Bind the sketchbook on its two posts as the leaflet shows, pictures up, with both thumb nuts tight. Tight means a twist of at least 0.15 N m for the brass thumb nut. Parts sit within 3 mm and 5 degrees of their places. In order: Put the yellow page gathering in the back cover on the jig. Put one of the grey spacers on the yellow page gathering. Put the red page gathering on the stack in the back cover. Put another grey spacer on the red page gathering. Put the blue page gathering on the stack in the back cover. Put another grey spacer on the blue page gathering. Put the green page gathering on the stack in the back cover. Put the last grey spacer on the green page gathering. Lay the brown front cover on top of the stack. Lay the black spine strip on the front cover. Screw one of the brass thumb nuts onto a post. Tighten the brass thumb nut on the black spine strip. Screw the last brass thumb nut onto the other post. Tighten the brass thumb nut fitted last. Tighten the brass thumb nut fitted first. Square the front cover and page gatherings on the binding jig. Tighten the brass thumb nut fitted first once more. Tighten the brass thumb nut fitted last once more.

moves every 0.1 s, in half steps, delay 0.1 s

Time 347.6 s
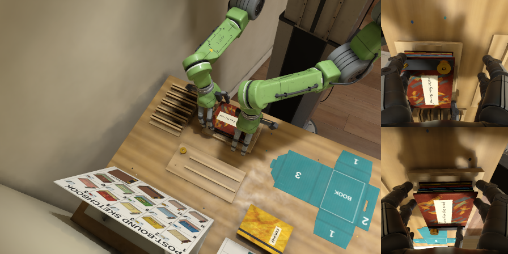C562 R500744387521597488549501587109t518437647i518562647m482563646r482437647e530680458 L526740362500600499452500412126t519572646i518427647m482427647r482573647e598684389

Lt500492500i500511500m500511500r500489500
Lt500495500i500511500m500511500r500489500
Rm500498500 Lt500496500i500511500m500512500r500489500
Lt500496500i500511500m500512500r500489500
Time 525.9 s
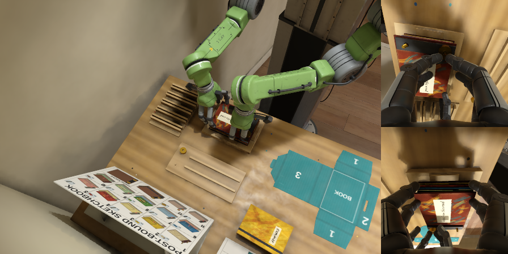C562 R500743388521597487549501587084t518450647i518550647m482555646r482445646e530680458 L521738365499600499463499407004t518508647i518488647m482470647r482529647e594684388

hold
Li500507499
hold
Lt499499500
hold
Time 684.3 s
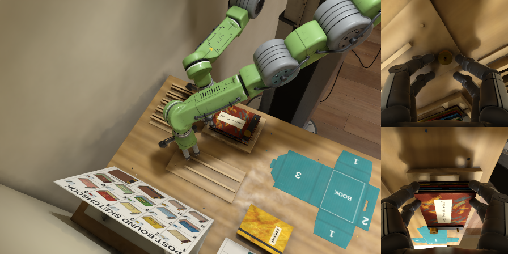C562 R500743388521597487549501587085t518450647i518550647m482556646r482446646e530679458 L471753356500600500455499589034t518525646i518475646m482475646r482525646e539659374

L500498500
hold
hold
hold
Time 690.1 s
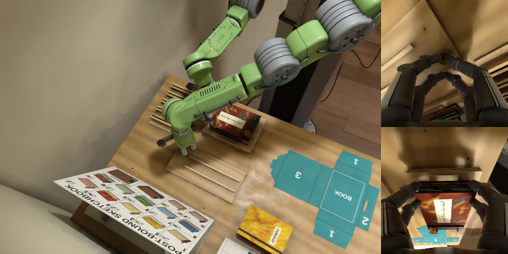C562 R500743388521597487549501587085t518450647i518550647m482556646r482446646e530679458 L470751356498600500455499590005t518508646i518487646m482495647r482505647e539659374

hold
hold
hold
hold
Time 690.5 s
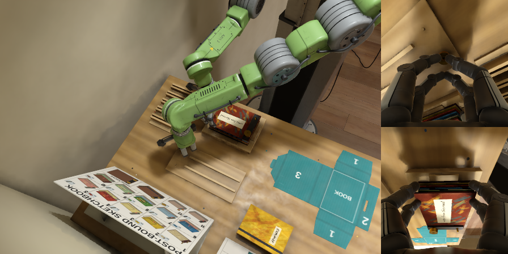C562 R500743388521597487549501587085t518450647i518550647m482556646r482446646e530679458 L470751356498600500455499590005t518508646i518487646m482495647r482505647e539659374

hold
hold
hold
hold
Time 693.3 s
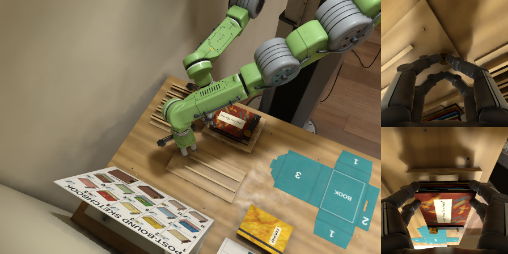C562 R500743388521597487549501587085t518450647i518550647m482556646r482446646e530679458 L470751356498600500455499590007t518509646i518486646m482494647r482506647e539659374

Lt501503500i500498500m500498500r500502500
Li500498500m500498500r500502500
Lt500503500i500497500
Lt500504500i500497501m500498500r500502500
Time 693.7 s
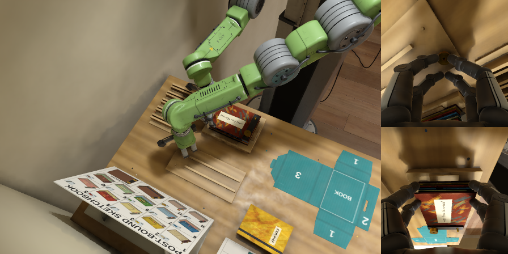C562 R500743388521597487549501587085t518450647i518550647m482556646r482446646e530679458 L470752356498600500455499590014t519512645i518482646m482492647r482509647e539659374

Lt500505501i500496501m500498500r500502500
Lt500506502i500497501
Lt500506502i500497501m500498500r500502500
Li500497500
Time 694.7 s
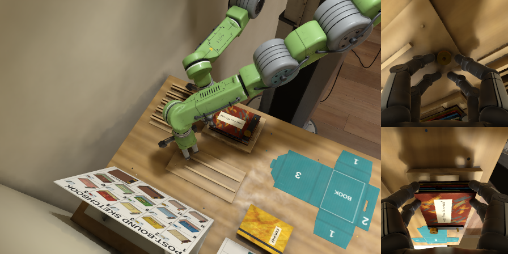C562 R500743388521597487549501587085t518450647i518550647m482556646r482446646e530679458 L471753356500600500455499589032t519524647i518476647m482487647r482513647e539659374

hold
hold
hold
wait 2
L504500500
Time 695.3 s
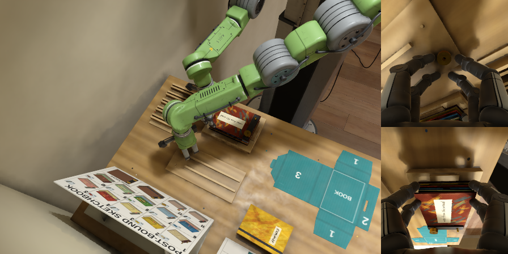C562 R500743388521597487549501587085t518450647i518550647m482556646r482446646e530679458 L471753356500600500455499589033t519524647i518476647m482486647r482515647e539659374

hold
hold
hold
hold
hold
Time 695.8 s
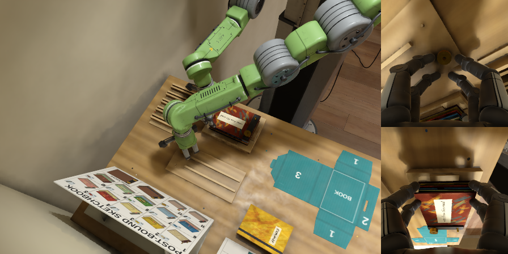C562 R500744388521597487549501587085t518450647i518550647m482556646r482446646e530679458 L471753356500600500455499589033t519524647i518476647m482486647r482515647e540659374

hold
hold
hold
hold
hold
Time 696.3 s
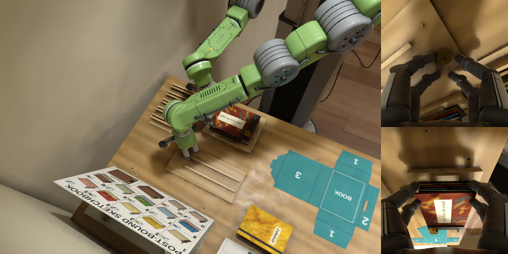C562 R500743388521597487549501587085t518450647i518550647m482556646r482446646e530679458 L471753356500600500455499589033t519524647i518476647m482486647r482515647e540659374

hold
hold
hold
hold
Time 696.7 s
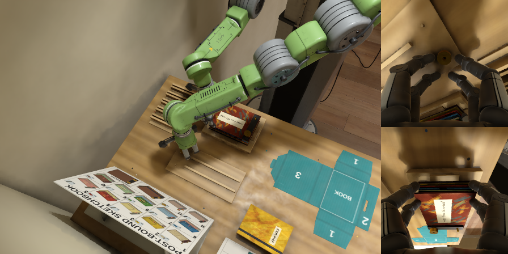C562 R500743388521597487549501587085t518450647i518550647m482556646r482446646e530679458 L471753356500600501455499589033t519524647i518476647m482486647r482515647e540659374

hold
hold
hold
hold
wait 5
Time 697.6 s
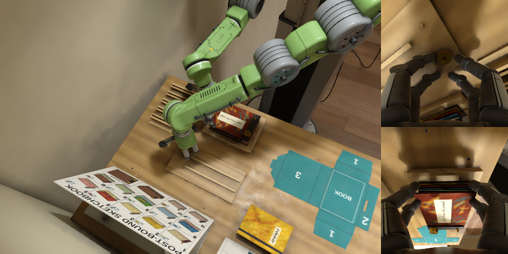C562 R500743388521597487549501587085t518450647i518550647m482556646r482446646e530679458 L471753356500600500455499589033t519524647i518476647m482486647r482515647e540659374

hold
hold
hold
hold
hold
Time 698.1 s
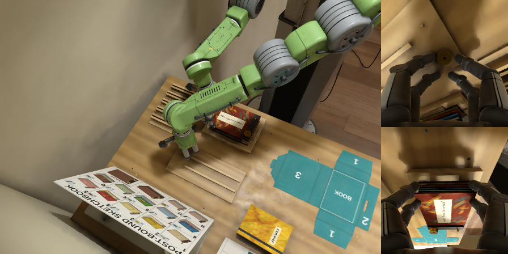C562 R500744388521597487549501587085t518450647i518550647m482556646r482446646e530679458 L471753356500600500455499589033t519524647i518476647m482486647r482515647e540659374

Lt500495500i500505500
Lt500492500
Li500505501
Li500505500
hold
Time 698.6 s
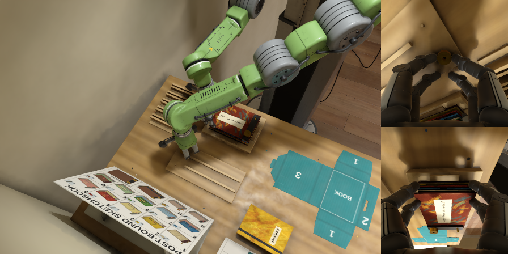C562 R500743388521597487549501587085t518450647i518550647m482556646r482446646e530679458 L471753356500600501455499589022t519518647i518480647m482486647r482515647e540659374

hold
hold
hold
hold
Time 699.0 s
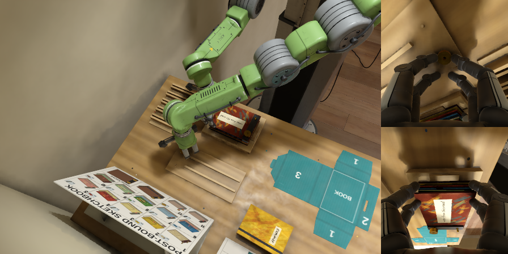C562 R500743388521597487549501587085t518450647i518550647m482556646r482446646e530679458 L471753356499600500455499589020t519518647i518481647m482486647r482515647e540659374

hold
hold
hold
hold
hold
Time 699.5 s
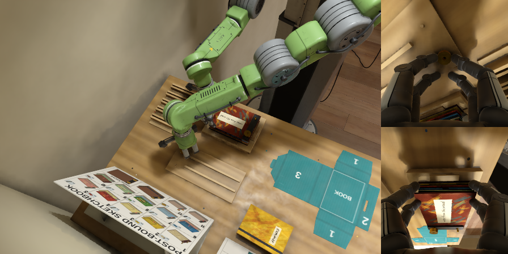C562 R500743388521597487549501587085t518450647i518550647m482556646r482446646e530679458 L471753356499600500455499589020t519518647i518481647m482486647r482515647e540659374

hold
hold
hold
hold
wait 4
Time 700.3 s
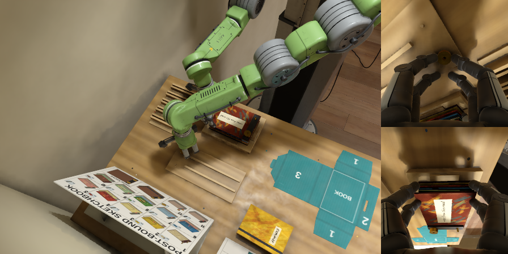C562 R500743388521597487549501587085t518450647i518550647m482556646r482446646e530679458 L471753356499600500455499589020t519518647i518481647m482486647r482515647e540659374

hold
hold
hold
hold
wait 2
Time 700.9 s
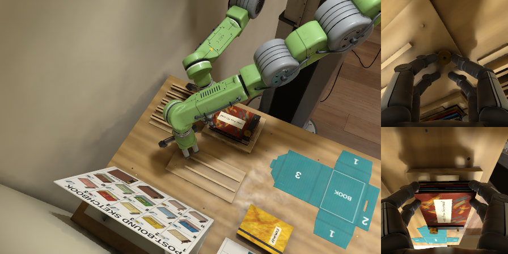C562 R500743388521597487549501587085t518450647i518550647m482556646r482446646e530679458 L471753356499600500455499589020t519518647i518481647m482486647r482515647e540659374

hold
hold
hold
hold
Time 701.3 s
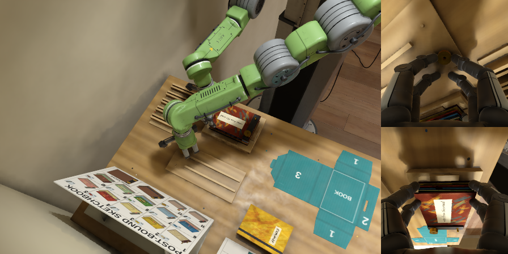C562 R500743388521597487549501587085t518450647i518550647m482556646r482446646e530679458 L471753356499600500455499589020t519518647i518481647m482486647r482515647e540659374

hold
hold
hold
hold
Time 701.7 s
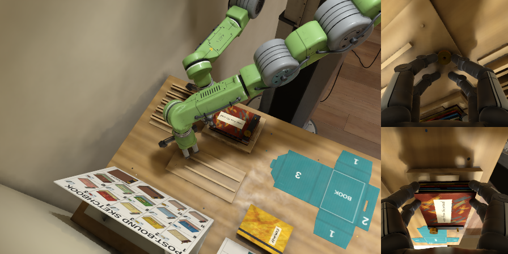C562 R500743388521597487549501587085t518450647i518550647m482556646r482446646e530679458 L471753356499600500455499589020t519518647i518481647m482486647r482515647e540659374

hold
hold
hold
hold
hold
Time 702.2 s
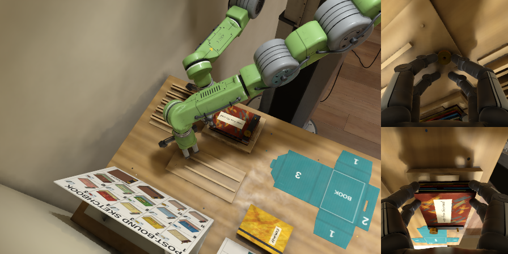C562 R500743388521597487549501587085t518450647i518550647m482556646r482446646e530679458 L471753356499600500455499589020t519518647i518481647m482486647r482515647e540659374

hold
hold
hold
hold
hold
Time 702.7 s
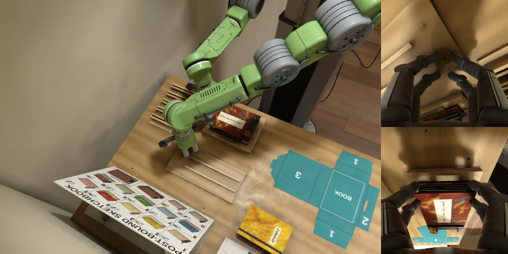C562 R500743388521597487549501587085t518450647i518550647m482555646r482446646e530679458 L471753356499600500455499589020t519518647i518481647m482486647r482515647e540659374

hold
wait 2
L503498501
hold
L503498501
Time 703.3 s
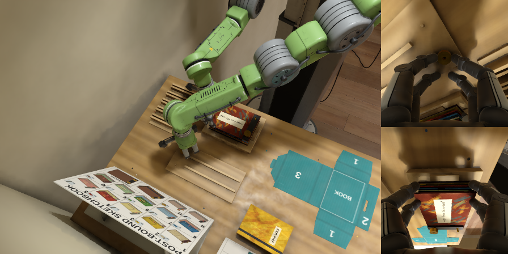C562 R500743388521597487549501587085t518450647i518550647m482556646r482446646e530679458 L471753356499600500455499589020t518518647i518481647m482486647r482515647e540659374

L503498501
L503498501
L503496503
L504496500
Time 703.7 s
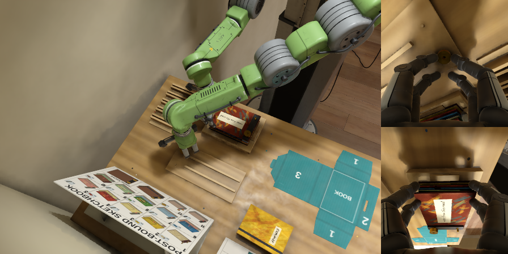C562 R500743388521597487549501587085t518450647i518550647m482556646r482446646e530679458 L471752356499600500455499589020t518517647i518481647m482486647r482515647e540659374

hold
hold
L503500501
hold
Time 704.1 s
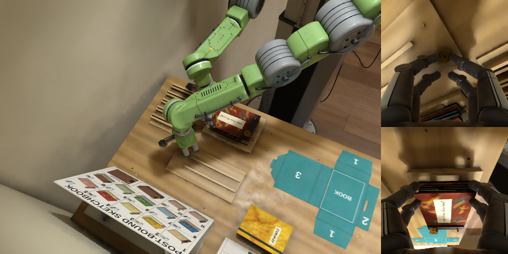C562 R500743388521597487549501587085t518450647i518550647m482555646r482446646e530679458 L471752356499600500455499589018t518517647i518483647m482486647r482515647e541660375

hold
hold
hold
hold
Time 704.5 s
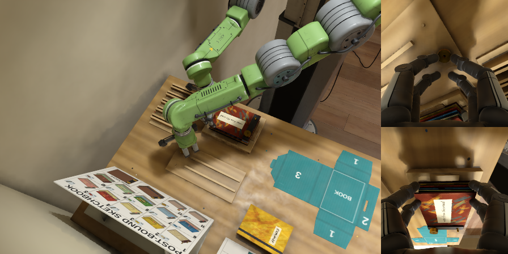C562 R500743388521597487549501587085t518450647i518550647m482555646r482446646e530679458 L471751356499600500455499589018t518517647i518483647m482486647r482515647e541660375

hold
hold
hold
hold
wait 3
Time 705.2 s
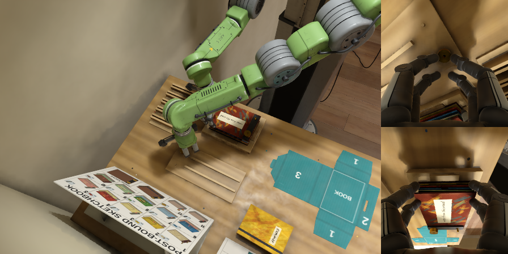C562 R500743388521597487549501587085t518450647i518550647m482556646r482446646e530679458 L471751356499600500455499589018t518517647i518483647m482486647r482515647e541660375

Lt500501500i500500501m500497500r500503500
Lt500506500i500494500m500491500r500508500
Lt500508500i500493500m500490500r500510500
hold
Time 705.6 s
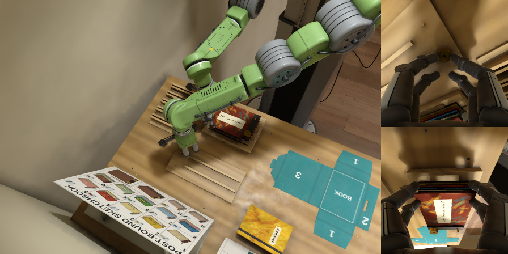C562 R500743388521597487549501587085t518450647i518550647m482556646r482446646e530679458 L471752356500600500455499589021t518519647i518481647m482483647r482518647e541660375

hold
hold
Li500499500
hold
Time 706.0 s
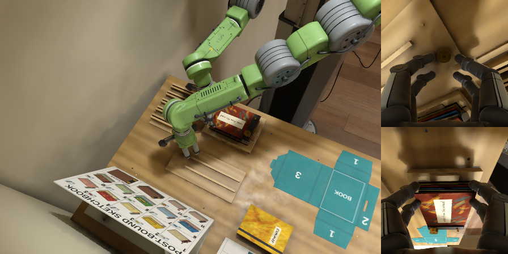C562 R500743388521597487549501587085t518450647i518550647m482556646r482446646e530679458 L471752357500600501455499589033t518525647i518476647m482475647r482525647e541660375

hold
L502500499
L502502499
L502504499
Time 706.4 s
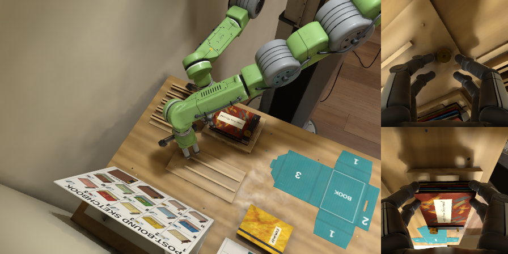C562 R500743388521597487549501587085t518450647i518550647m482556646r482446646e530679458 L471752356500600501455499590034t518525647i518475647m482475647r482525647e541660375

L502504499
hold
hold
hold
